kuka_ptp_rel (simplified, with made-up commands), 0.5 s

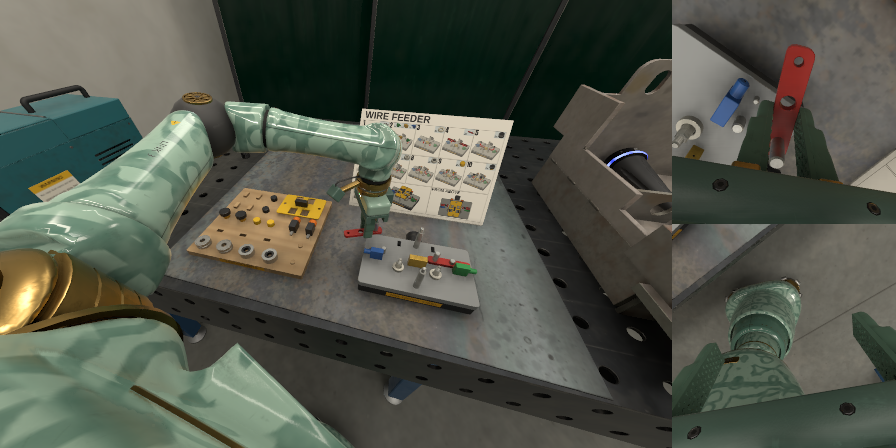R joints 136 50 -88 123 -98 126 -147, 335 -195 333, 0 0 -100, 0 -100 0, 110. L joints 105 41 -104 99 123 -97 40, 507 208 100, 0 1 -100, 71 70 0, 19. Torso joints 304. Base. Head 35 44. Camera 147 47 493, 59 41 -70, 57 -82 0

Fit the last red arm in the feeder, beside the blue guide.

R: PTP_REL {A1 0.00, A2 -0.04, A3 0.02, A4 0.01, A5 0.02, A6 0.00, A7 0.05}
L: PTP_REL {A1 -3.09, A2 -8.99, A3 3.54, A4 -3.35, A5 -0.70, A6 -1.69, A7 -14.75}
L: GRIP(10.2)
